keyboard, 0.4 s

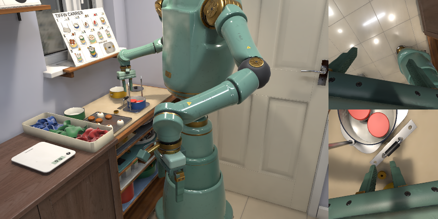R -247 607 1740, 5 100 -7, -88 1 -48, 30. L 2 530 677, 0 100 0, -41 0 91, 110. Base. Camera 1489, -1 40 92, 100 3 0

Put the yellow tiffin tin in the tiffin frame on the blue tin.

R> a23 r1 w74 i11 e24 j3
